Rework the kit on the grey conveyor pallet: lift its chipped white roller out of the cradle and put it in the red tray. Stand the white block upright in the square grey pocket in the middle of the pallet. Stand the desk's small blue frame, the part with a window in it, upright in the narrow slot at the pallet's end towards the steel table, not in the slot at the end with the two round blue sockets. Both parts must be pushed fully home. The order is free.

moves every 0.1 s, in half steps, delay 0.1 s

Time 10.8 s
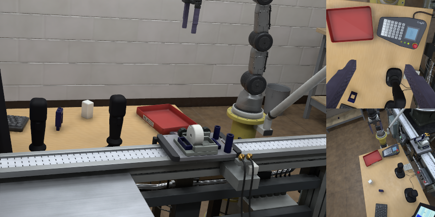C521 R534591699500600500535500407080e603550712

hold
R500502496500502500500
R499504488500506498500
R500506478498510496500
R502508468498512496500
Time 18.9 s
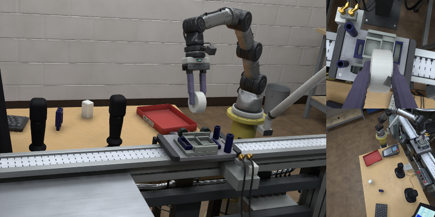C521 R540628593517593466412498453030e577569671

R493510591506480506500
R495514591508480505500
R497514588508480505500
R499514588506480504500
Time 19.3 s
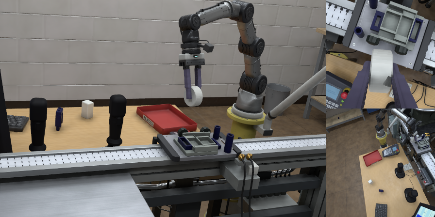C521 R539630613517595473420498440030e579563681

R497514588506480504500
R495514591508480505500
R493512593508480505500
R491512595506480506500
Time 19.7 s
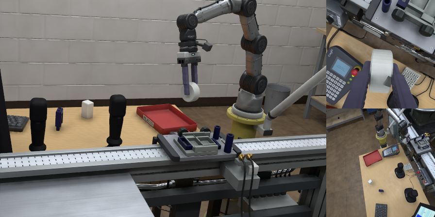C521 R538633633517596480430498428030e583559690

R489514593506480504500
R489514589508480503500
R492516587506480506500
R496520587504482506500
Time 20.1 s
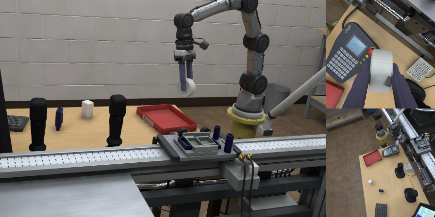C521 R536636650517598486440499420030e584557696

R495524589504482506500
R491528591504482506500
R491532589504482506500
R492536585502482506500
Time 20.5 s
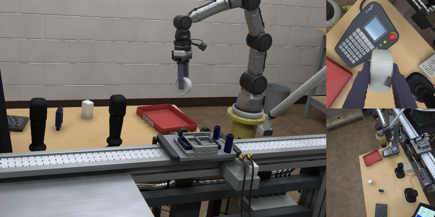C521 R534643672514599491454499411030e588555704

R490538585502482506500
R488540587502482506500
R490538585502482506500
R494536585504482506500
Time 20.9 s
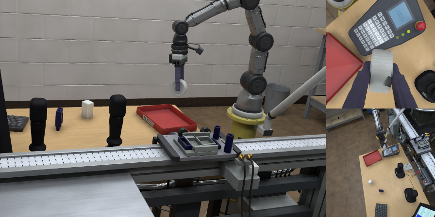C521 R532651689511599493464498407030e588555707

R494532583504482506500
R494532583502482506500
R494532581502482506500
R494532579502482506500
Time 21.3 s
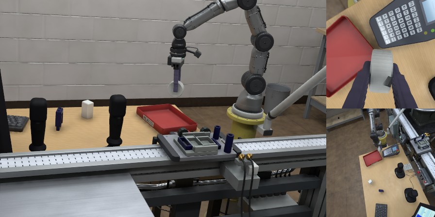C521 R531659709507600496479498402030e587557713

R492532581502482504500
R492532581502484504500
R492534581502484506500
R494536579502482506500
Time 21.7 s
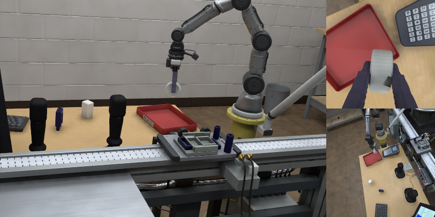C521 R529667726504600498492498400030e583559719

R493540573502482506500
R491546567504486506500
R492556553502488504500
R493562537502492502500
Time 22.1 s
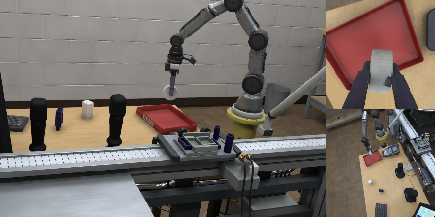C521 R528675740501600500503500400030e578562724

R496562520502496502500e455524521
R499560508
R502556502500498502500
R500550500
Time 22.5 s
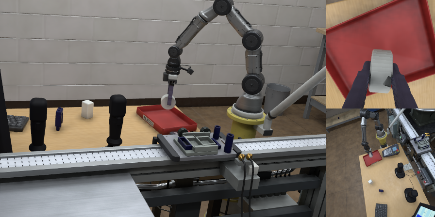C521 R527689743500600500506500400030e569567729

R500544500
R500536500
R502526500
R502518500
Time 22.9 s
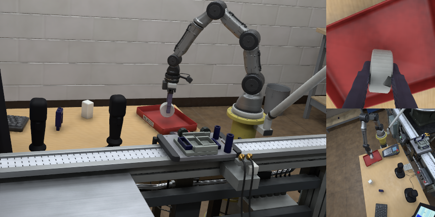C521 R527699744499600500506500400030e563573731

R502510500
hold
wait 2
R500502500
R500506502
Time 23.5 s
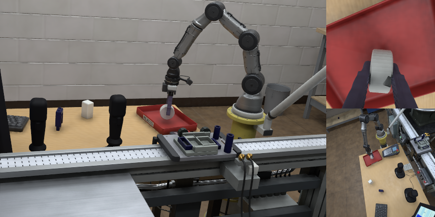C521 R527700744499600500506500400030e562574731

R500508502
R500508502
R500506502
R500504500
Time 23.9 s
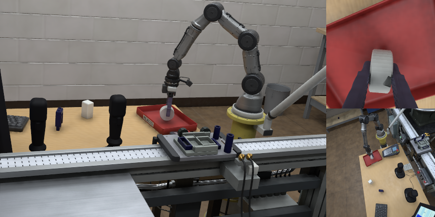C521 R527702744499600500506500400030e561575732

R500504500
R500504500
R500504500
R500504500
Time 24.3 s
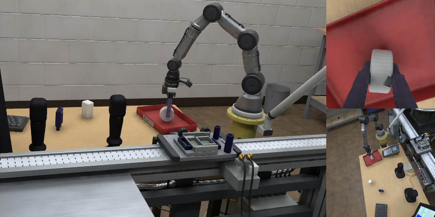C521 R527703744500600500506500400030e560576732

R500504500
R500504500
R500504500
R502504500
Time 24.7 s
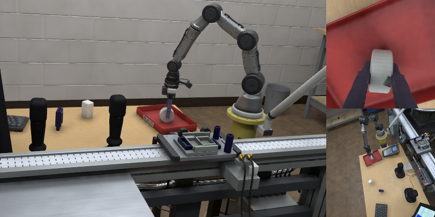C521 R527704744499600500506500400030e560577733

R500500500
hold
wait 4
R502500500500500500535
hold
